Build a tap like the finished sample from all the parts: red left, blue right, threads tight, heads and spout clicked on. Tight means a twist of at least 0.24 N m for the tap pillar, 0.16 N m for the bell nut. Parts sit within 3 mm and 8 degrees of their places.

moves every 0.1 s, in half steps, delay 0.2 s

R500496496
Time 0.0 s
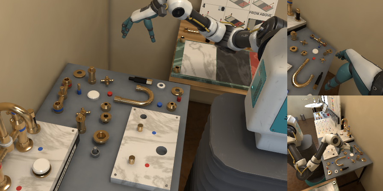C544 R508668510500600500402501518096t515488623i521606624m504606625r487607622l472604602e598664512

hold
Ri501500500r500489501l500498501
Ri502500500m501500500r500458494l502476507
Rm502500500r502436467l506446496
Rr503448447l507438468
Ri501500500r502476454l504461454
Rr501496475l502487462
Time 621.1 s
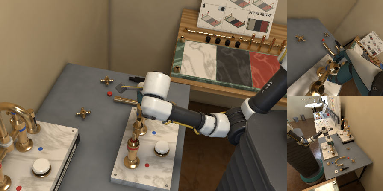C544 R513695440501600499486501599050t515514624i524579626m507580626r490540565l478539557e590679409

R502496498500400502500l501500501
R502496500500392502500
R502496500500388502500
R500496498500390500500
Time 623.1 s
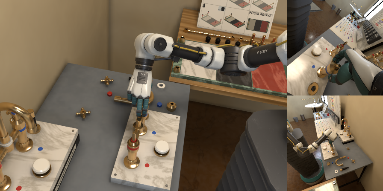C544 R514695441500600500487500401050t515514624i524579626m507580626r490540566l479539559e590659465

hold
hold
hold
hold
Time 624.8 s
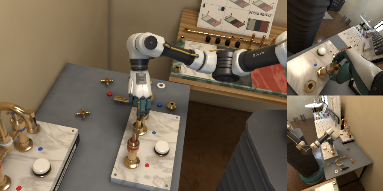C544 R514696441501600500512500401034t515520624i524570625m506570625r490540563l479539556e585660461

Rt501517497r500500497l501501498
Rr500501497l500500498
R500496498500502502500
R500498498500506502500r500501497l500500498
R502500498500512500500
R502500500502518500500
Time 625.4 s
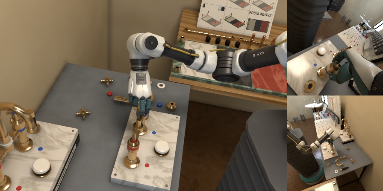C544 R514695441500600500511500401034t515520624i524569625m506569625r490541559l479540553e585660461

R500498500502526500500t501518496r500501499l500501499
R500498500500536500500
R500500500500546500500
R502500500500552500500r499501499
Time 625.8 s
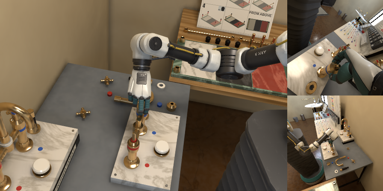C544 R514696441500600501500501400034t514520624i524569625m506569625r490541557l479541552e588659463

R502500500500554500500
R502500500500554500500
R500500500500552500500
R500500500502552500500
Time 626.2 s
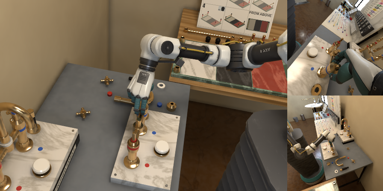C544 R514696441501600500467500406034t514520624i524569625m506570625r490542556l478541551e597656470

R500498500502552500500
R500500500502554500500t503517496r500501500
R500500500500556500500
R502500500500560500500
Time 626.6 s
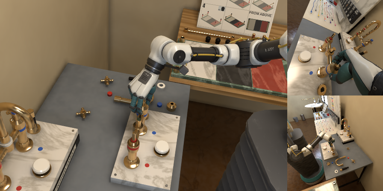C544 R514696441501600500433501426034t514520624i524569625m506570625r489542556l478541551e605655474

R502500500502566500500
R502500498502574500500
R502500498502582500500
R502498498502586500500
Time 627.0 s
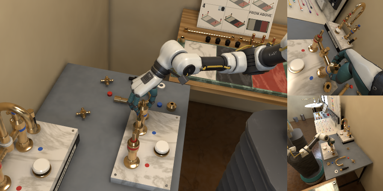C544 R514696441501600500408500460034t515521624i524569626m506570625r490543556l478541551e611659470

R502498498502586498500
R502498498502588498500
R502498498502588498500
R502498498502588498500
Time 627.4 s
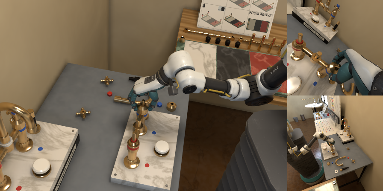C544 R514696441500600499401500517034t515521624i524569626m506570625r490543556l478541551e613674448

R502498498502586498500
R502498496502588498500
R502498496502586498500
R502498496500586498500
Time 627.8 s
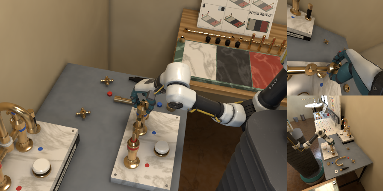C544 R514696441500600499423501564034t516520624i524569626m506570625r490543556l478541551e605681423

R502498496500582498500
R502498496500570498500
R502498496502552498500
R502498496500528500500
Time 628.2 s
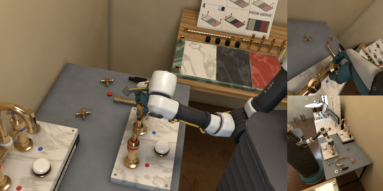C544 R513696441500600499478501597034t515521624i524569626m506570625r490543556l478541551e594680410

R502498496500510500500
hold
hold
hold
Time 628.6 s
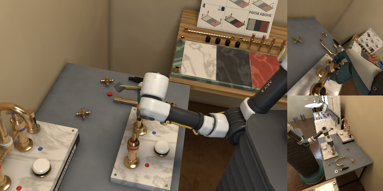C544 R513696441500600500496500600034t515521624i524569626m506570625r490543556l478541551e589678408

Rt500508499i499495499m500495499
Rt501500500i500499500m500499500
Rt500498500i500502500m500502500
R502498496t500496500i500504500m500504500
Rt500492500i500510500m500509500r500499502l500499501
Rt500494500i499510499m500509499r500498504l500499504
Rt500498500i499506499m500505499r500499503l500499503
Ri499501500r500499506l501499506
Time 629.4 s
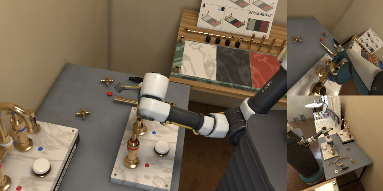C544 R514696440500600500495500600043t515516624i524574626m506575626r490543557l478541551e589678408

R502496498500494500500m500499500l501499504
R502496498500484500500r500499505l501499504
R502496498500468500500r500500502l500500502
R502496498500456500500r500500502
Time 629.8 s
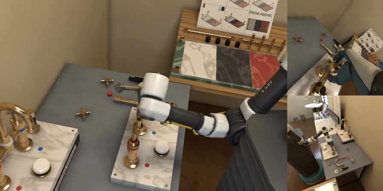C544 R514696440500600500495500600051t515514624i523580625m506580625r490541562l478540556e589678408

R502498500500436500500r500500501l500500501
R500498500500412500500
R500498500500394500500
R500496500500388502500
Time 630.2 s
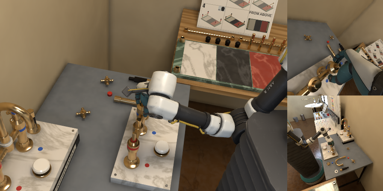C544 R514696440501600500466501594050t515514624i523580626m506579625r490541566l479539559e595680410

R502496500498388502500
R502496498498390502500
R500496496498392500500
R500496496498392500500
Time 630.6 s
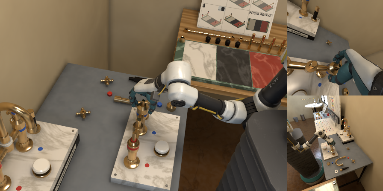C544 R514696441501600500416501555050t515514624i523580626m506579625r490540566l479539560e608680430

R500496496498394500500
R500498496498400500500
R498496498498410500500
R498496498498418500500
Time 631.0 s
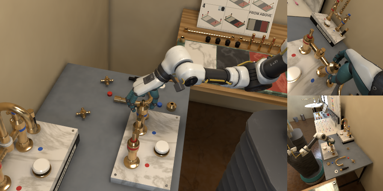C544 R514696441501600501401501483050t515514624i523580626m506579625r490540566l479539560e613665463

R498496498498428500500
R500498498498432498500
R500496498498432498500
R500496498498432500500
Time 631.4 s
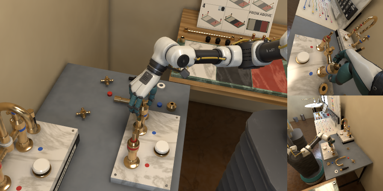C544 R514696441500600501429501430050t515514624i523580626m506579625r490540566l479539560e606655474

R498496498498432500500
R500496498500432500500
R500494496500436500500
R500496496500448498500
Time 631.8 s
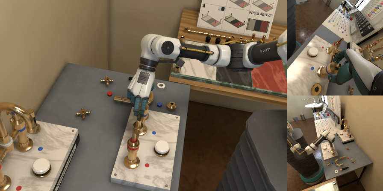C544 R514696441500600500473500404050t515514624i523580626m506579625r490540566l479539560e596657469

R500496496500464498500
hold
hold
hold
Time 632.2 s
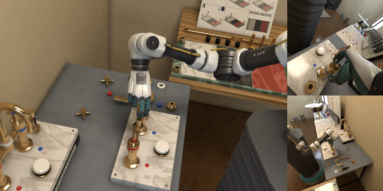C544 R514696441500600500510500400050t515514624i523580626m506579625r490540566l479539560e585660461

hold
Rt500503500i500496500m500497500
Rt500505500i500495500m500496500
Ri500495500m500496500
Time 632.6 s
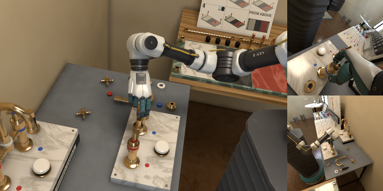C544 R514696441501600500511500401050t515514624i523580626m506579625r490540566l479539560e585660461

Rt500504500i500494500m500496500
Rt500504500i500494500m500496500
Rt500499500i500494500m500496500
Ri500497500m500496500
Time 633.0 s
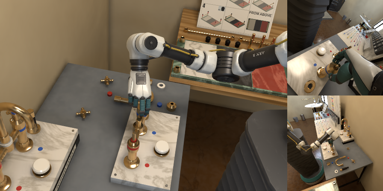C544 R514696441501600500511500401040t515518624i523573626m506574625r490540566l479539560e585660461

Ri500499499m500496500
Rm500496500
Rt500503500i500497499m500499500
Rt501515498i499491499m500494498r500500498l500500498
Rt502527494i499486497m500489496r500500497
Rt502530492i498484496m499487495l501500497
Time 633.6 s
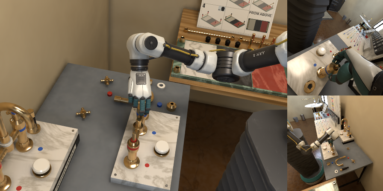C544 R514695441501600500511500401037t515518624i524570625m506570625r490540566l479539560e585660461

Rt502521495i499488497m499490497r500500497l501501497
R502498498500504500500r500500497
R502498500500516500500l500500498
R500498500502528500500r500500497l500500498
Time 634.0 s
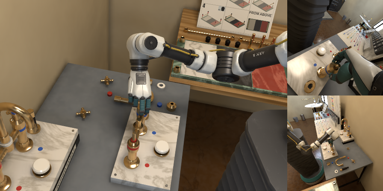C544 R514696441501600500511500401034t515520624i524569626m506569625r490540563l479539557e585660461

R502498500502536500500t502522494i498487496m500490496l500500498
R502498498500532502500t503525493i498485495m500488495r500501497l500501498
R502498498500518502500t503528492i497484495m500487495l500501498
Rt504529491i497483495m500486495r500501498l500501498
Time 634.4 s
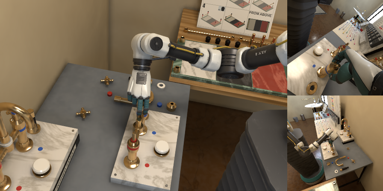C544 R514696441501600501492501400034t514520624i524569625m506569625r490540559l479540554e589659464

Rt504528492i497484496m500487496r500501498
Rt504525493i498486496m500489496l500501499
R502498500500502500500i498485496r500501499
R502498500500512500500t504526493r500501499
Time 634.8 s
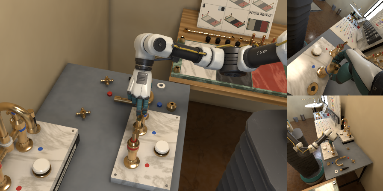C544 R514696441500600500488500401033t514521624i524569625m506569625r490542557l478541551e592658466

R502498500500524500500t504527492i498484495m500487495
R502498500500532500500t504529491i498483495
R502498498500536500500
R504498498500526500500
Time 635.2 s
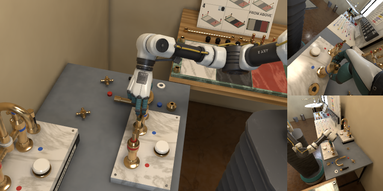C544 R514696441500600500477500403033t515521624i524569625m506569625r490543556l478542551e594657468

hold
hold
R502498498
hold
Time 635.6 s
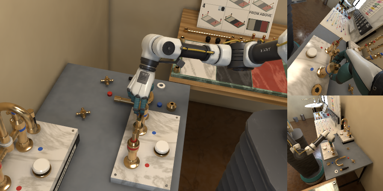C544 R514696441500600500464500407033t514521624i524569625m506569625r490543556l478542551e598656471

R502498498502506500500
R502498498502518500500
R502498498500528500500
R504498498500534500500
R502498498500530500500
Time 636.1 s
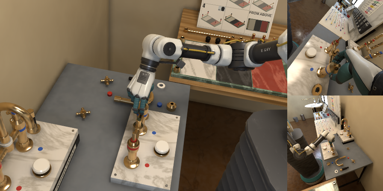C544 R514696441500600500459501409033t515521624i524569625m506569625r490543556l478542551e599656471

R502498498500518500500
hold
hold
R502498498502514500500
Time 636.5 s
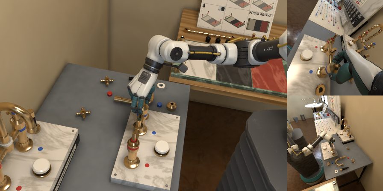C544 R514696441500600500443500418033t515521624i524569625m506569625r490543556l478542551e604654474

R502498498502528500500
R504498498500536500500
R504498498500534500500
R504498496500522500500t505529491i497482494
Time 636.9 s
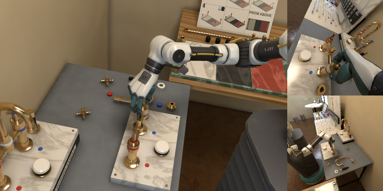C544 R514696441500600500436501423033t515521624i524569625m506569625r490543556l478542551e606654474

hold
hold
hold
R502498498500514498500
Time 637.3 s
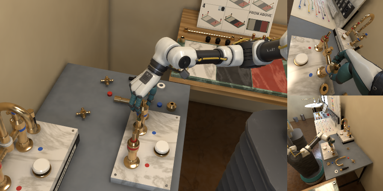C544 R514696441500600500424500435033t515521624i524569625m506569625r490543556l478542551e609655474

R502498498500528498500
R502498498500536500500
R502496498502534500500
R502496498502522500500
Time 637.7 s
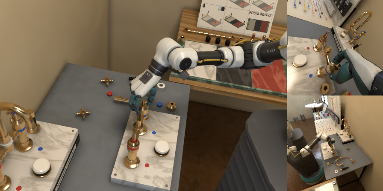C544 R514696441501600500419500441033t515521624i524569625m506569625r490543556l478542551e610656473

hold
R502496498500502500500
hold
hold
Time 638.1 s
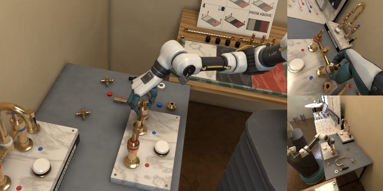C544 R514696441500600500411501455033t516521624i524570625m506569625r490543556l478542551e612659470

R502496496500514500500
R502496496500528500500
R502496496500534500500
R502496496502534500500
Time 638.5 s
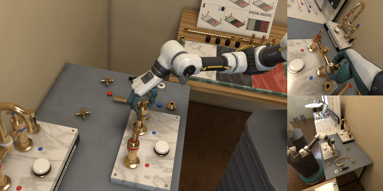C544 R514696441500600500409500458033t516521624i524570625m506569625r490543556l478542551e612659470

R502496496502522500500
hold
hold
hold
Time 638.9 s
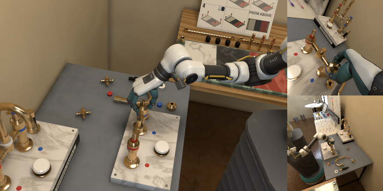C544 R514696441500600500403500476033t516521624i524570625m506569625r490543556l478542551e614665463

R502496496500514498500
R502496494500528498500
R502496496500534500500
R502496496500532500500
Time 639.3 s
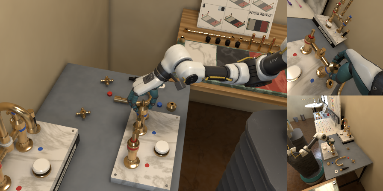C544 R514696441501600500402501481033t516521624i524570625m506569625r490543556l478542551e613666462

R500496496500522500500
Rt503528491i498481494
hold
hold
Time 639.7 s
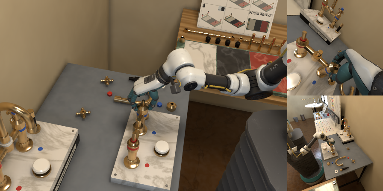C544 R514696441501600500400501501033t516521624i523570625m506569625r490543556l478542551e613672453

R500498496500514500500
R502498496500528500500
R502498494502534500500
R502498496502534498500
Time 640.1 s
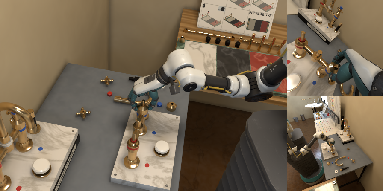C544 R514696441500600500400500505033t516521624i524569625m506569625r490543556l478542551e613673450

R502498496500522498500
hold
R502498496500502500500
hold
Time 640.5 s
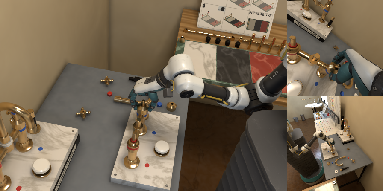C544 R514696441501600500403501526033t515521624i524569625m506569625r490543556l478542551e611678440

hold
R500498496500514500500
R500498496500528500500
R500498494500534500500
